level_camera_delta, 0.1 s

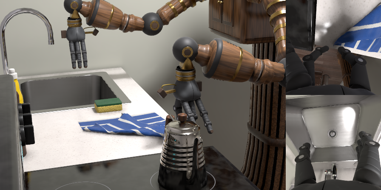R -287 440 1948, 0 100 0, 26 0 -96, 126, tips 0 -75 145, 23 74 147, 0 74 147, -23 74 147. L 116 519 1366, 0 100 -1, -43 0 90, 24, tips 0 22 145, 23 -103 129, 0 -20 146, -23 -102 129. Camera 570, -1 29 96, 100 3 0

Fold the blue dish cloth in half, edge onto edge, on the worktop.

R500500500 L500495500500500500501t500501500i500500500m500500500r500501500
